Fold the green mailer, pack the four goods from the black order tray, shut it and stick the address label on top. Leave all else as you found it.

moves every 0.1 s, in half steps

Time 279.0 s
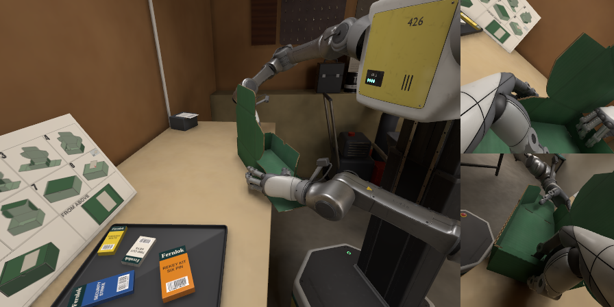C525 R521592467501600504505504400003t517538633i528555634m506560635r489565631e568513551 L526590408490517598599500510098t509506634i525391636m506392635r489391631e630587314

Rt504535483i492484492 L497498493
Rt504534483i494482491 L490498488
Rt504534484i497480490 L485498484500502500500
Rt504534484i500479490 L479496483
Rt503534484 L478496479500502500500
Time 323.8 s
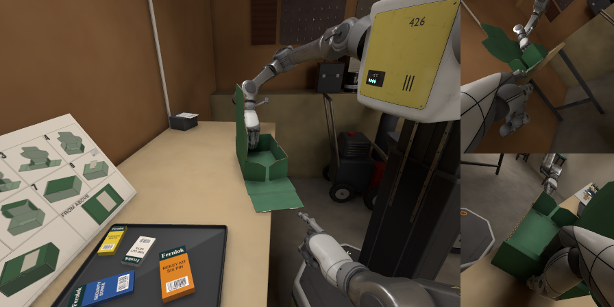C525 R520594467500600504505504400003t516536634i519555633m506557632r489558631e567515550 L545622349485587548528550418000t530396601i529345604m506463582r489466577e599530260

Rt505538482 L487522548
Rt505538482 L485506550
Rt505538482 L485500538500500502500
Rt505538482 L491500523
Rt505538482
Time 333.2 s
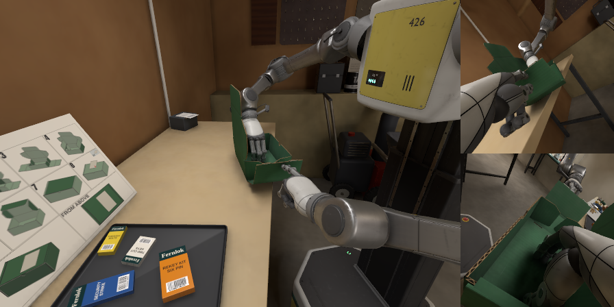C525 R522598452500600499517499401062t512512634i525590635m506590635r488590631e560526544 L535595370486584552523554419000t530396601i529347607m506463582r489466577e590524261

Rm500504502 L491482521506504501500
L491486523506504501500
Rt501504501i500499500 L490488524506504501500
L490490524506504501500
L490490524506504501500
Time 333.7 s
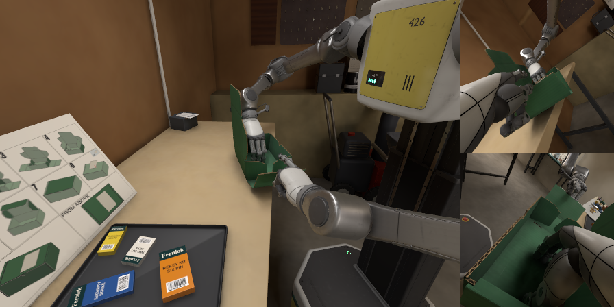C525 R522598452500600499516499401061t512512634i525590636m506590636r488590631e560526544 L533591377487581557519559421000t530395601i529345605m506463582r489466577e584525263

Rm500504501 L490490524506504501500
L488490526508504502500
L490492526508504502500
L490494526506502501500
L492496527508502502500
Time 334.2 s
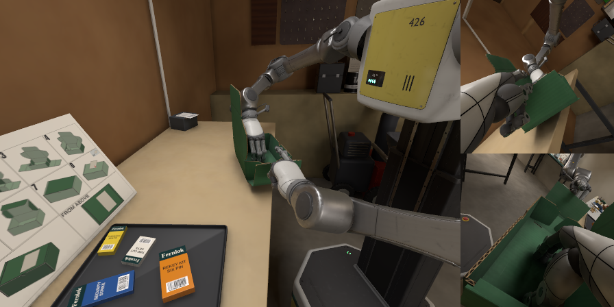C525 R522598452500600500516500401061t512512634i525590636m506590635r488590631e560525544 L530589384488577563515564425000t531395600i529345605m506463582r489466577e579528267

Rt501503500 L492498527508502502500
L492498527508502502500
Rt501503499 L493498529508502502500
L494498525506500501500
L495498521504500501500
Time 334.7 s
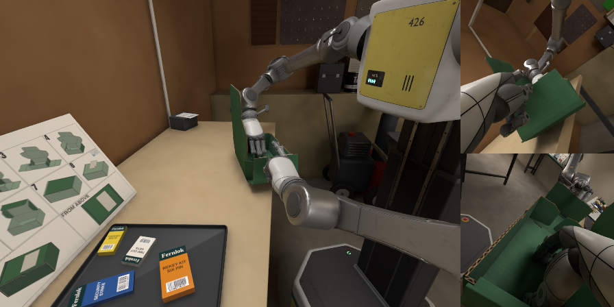C525 R522598452500600499516499401062t512512633i525590636m507590635r488590631e560526544 L528588391488572569512570429000t530395601i529345605m506463582r489466577e577533271

L497496516504502501500
L497496512504502501500
L498498508
hold
Rt501504501 L500500500
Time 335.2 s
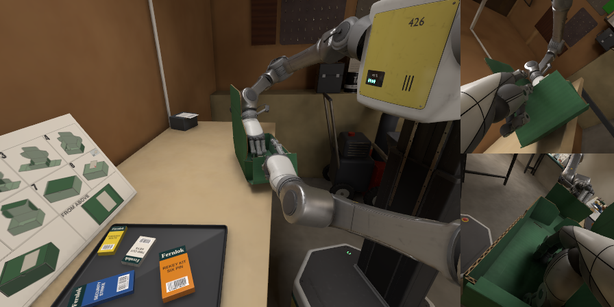C525 R522598452500600499516499401062t512512633i525590636m507590635r488590631e560526544 L528587393488570570511571431000t530396602i529345605m506463582r489466577e575535273

Rm500503501
hold
L504504501506498501500
Ri499500499 L508508502510498502500
L512512503514498501500
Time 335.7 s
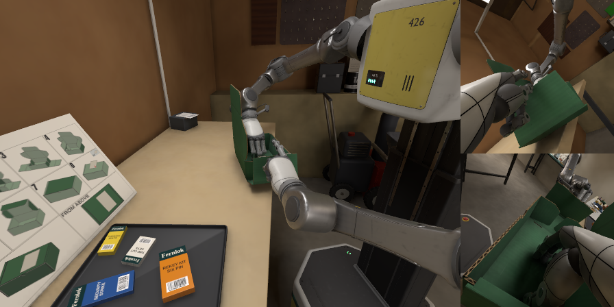C525 R522598452500600500516500401061t512512634i524589635m507590635r488590631e560526544 L528588393487566574511575435000t530395601i529345605m506463582r489466577e577538273

L513514505520496502500
Ri501500501 L515518505521496505500
Rm499502502 L518520502521496505500e523540515
Rt500503501 L518520504523498505500
Rt500503500 L516520503523498505500
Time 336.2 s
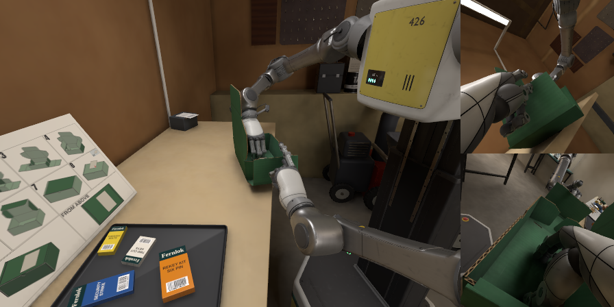C525 R522598452500600500516499401061t512512634i525590636m506590636r488590631e560525544 L533592395482548586509588453000t531395601i529345605m506463582r489466577e584548276

L515522505524500503500
L517522506524500503500
L519522506523500505500
L517522506523500505500
L513522507521500505500
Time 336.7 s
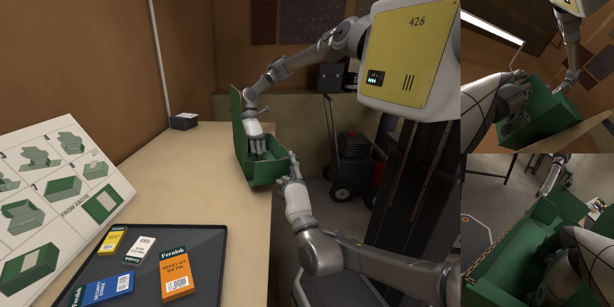C525 R522598452500600499517499401061t512512634i525589636m506590635r488590631e560526544 L537597396481526594505596474000t531395600i529345605m506463582r489466577e587559284

L510520508521500505500
Ri499500499 L508520508523500505500
L508520508523500505500
Rm500502501 L506516510520500504500
L504510511518500504500
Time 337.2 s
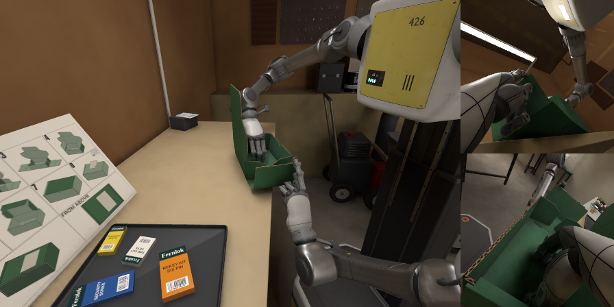C525 R522598452500600499517499401061t512512634i524589635m506590635r488590631e560526544 L539601398480505598501600495000t531395600i529344603m506463582r489466577e588569295

Ri501500501 L502504509514500503500
L502500509508500502500
L501500506504500501500
hold
hold
hold
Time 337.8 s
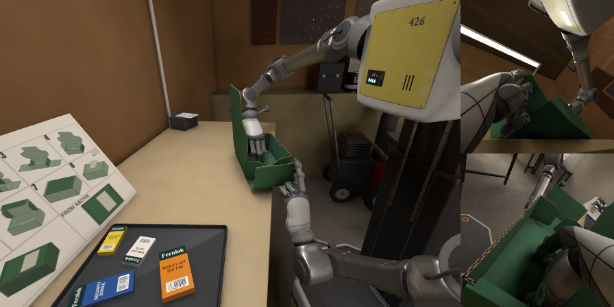C525 R522598452500600499516499401061t512512634i525590636m507590635r488590631e560526544 L539601399480498598499600502000t531394600i529344603m506463582r489466577e588572300

L501496504
L500494508
L500492508
Ri500500499 L500490508
L500490508
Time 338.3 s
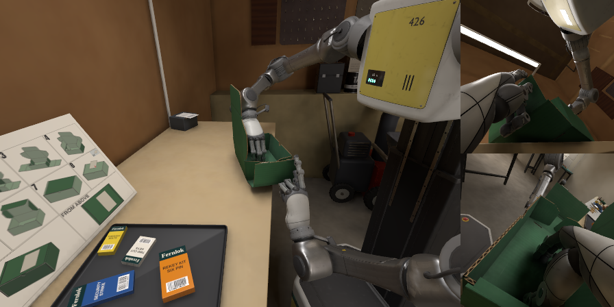C525 R522598452500600499516499401061t512512634i525589635m507590635r488590631e560526544 L539599401480499598499600501000t531394600i529345604m506463582r489466577e588572300

L498490510
L500500500
hold
Ri500500501m499501501
hold
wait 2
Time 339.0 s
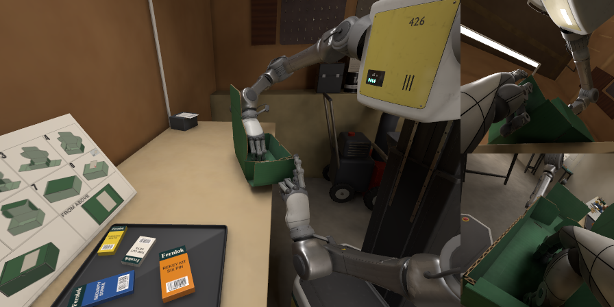C525 R522598452500600499517499401061t512512634i525590636m506590635r488590631e560526544 L539599401480499598499600501000t531394600i529345604m506463582r489466577e588572300

Rt500502500 L502502500500500500500
L502506502502500500500
L502510502
L501512504502498500500
L501512504
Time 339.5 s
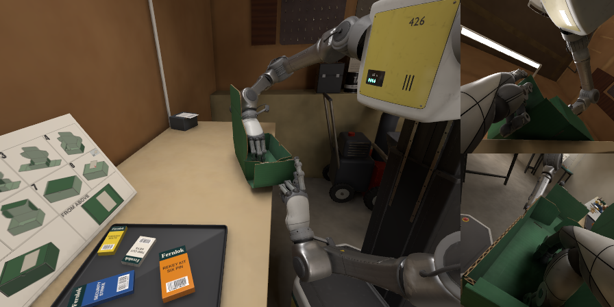C525 R522598452500600499517499401061t512512634i525589636m506590635r488590631e560526544 L539601402479496598499600503000t531394599i529344604m506463582r489466577e588573302

Rt500503501 L501512504
L503512505502500500500
L503512503
L503508507
L502504511500498500500
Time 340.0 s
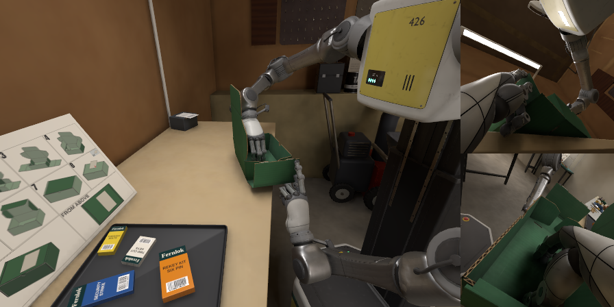C525 R522598452500600500517500401061t512512634i525589636m506590635r488590631e560525544 L540603403479495598499600505000t531393598i529344604m506463582r489466577e589575305

L499500512
Ri500500499 L499494512
L497492512
Rt500502500 L498492510
Rt500502499 L500490510
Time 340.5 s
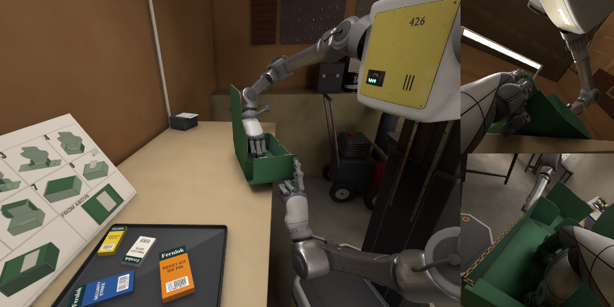C525 R522598452500600500517500401061t512512634i525589635m506590635r488590631e560525544 L539602405479494598499600505000t531392597i529345604m506463582r489466577e589576306

Ri500500501 L500490510496500499500
Rm500501502 L500488510m499500499
Rt501504500m500502502 L498486510m499500500
Ri500501500 L498486510
L499486512496500501500m500498504
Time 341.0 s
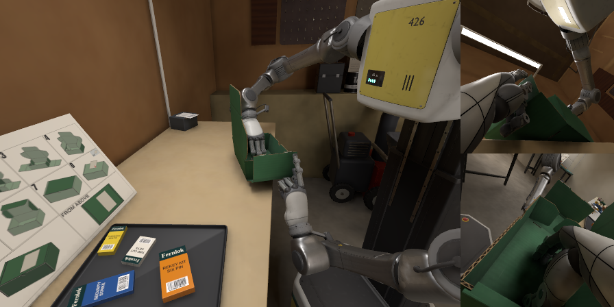C525 R522598452500600499517499401061t512510634i525588635m506587635r488590631e560526544 L539599406479495598499600505000t531393599i529345604m505464580r489466577e589575305

Ri500502500m500504501 L499486512494500501500
Rt501505501m500505502 L499484512
Ri500504501m500507502 L499484512496500499500
Rt501505500m500508502 L499484514494500499500
R504518501i500505501 L498484516m501497503
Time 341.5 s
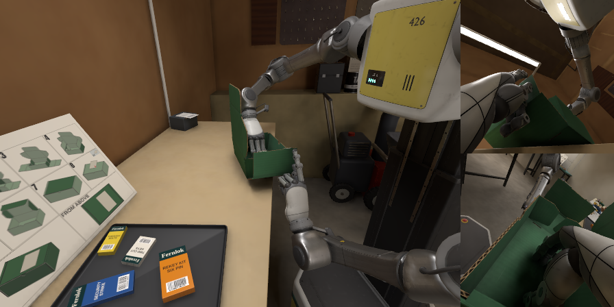C525 R522598452501600498517498401060t512513634i525588636m506589636r488590631e561526544 L539597407478498598500600502000t531394599i529345604m505464582r489466577e589574302

R504518501i500507501m500509502 L496484518494502499500m502495504
Ri500501499m500503500 L497488512
Ri500498499 L498490510496500499500m501499499
R504516501m500502501 L498490508496500499500m500503497
L499490506496500499500m499505495
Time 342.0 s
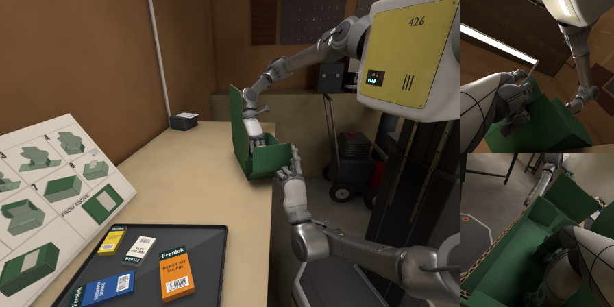C525 R522598452500600499517499401061t512513634i525590635m507591635r488590631e560526544 L538594410479502598501600498000t531394600i529345604m506462582r489466577e588573301

Rm500501501 L499492506m498503499
L501492506498500500500
Rt500502501 L501492506m499499503e491494496
Rm500500501 L501496504498500500500m500498503
L500498502m501497503
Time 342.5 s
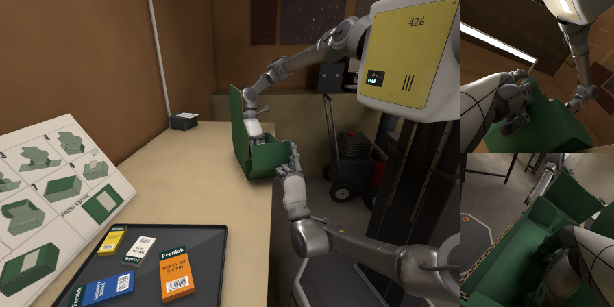C525 R522598452500600500517500401061t512513634i525590635m507591635r488590631e560526544 L538592411479503598501600497000t531395600i529345604m505463583r489466577e587572300

hold
Lm502499500
Rt500502500 Lm501501497
Rm500500501 L500498502
Rt500501500m500499502 L499498506498498500500m499502499
L496496507496498499500m499501500
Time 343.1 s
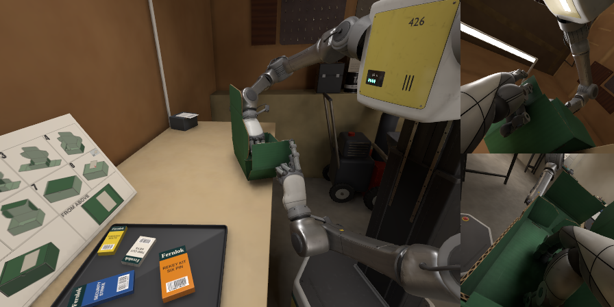C525 R522598452500600500517500401061t512513634i525590635m507591635r488590631e560525544 L538592412478503598501600497000t531395600i529345604m506462582r489466577e587572300

L500500498500500500500m499501500
Lm499500500
hold
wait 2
Rm500500501 Lm501500500
L501498504498500500500
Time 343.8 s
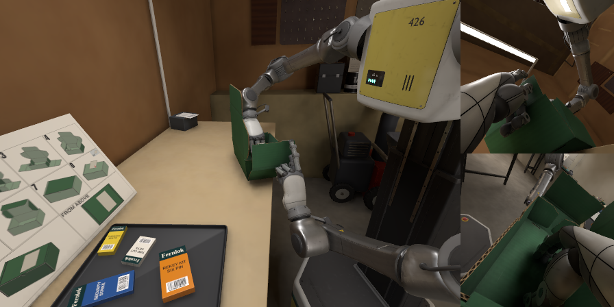C525 R522598452500600499517499401062t512512634i525590635m507590636r488590631e560526544 L538592411478503598501600497000t531395600i529345604m505463582r489466577e587572300

L500496508496500499500
L499496512496498501500
L499496512496498501500
L499496512494500499500m499500499
L497496512494500499500
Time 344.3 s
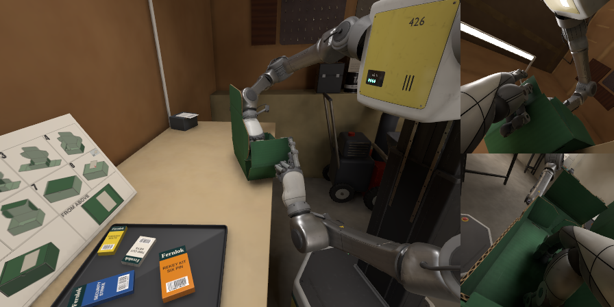C525 R522598452500600499517499401062t512512634i525590635m506590636r488590631e560526544 L538591414478507597501600493000t531395600i529345604m505463582r489466577e587571299

L497498514494498499500m499500499
L497496514494498499500
Rm500499500 L497496512494500499500m500501500
L495498511494500499500m501501500
L493498511494500499500m502501501
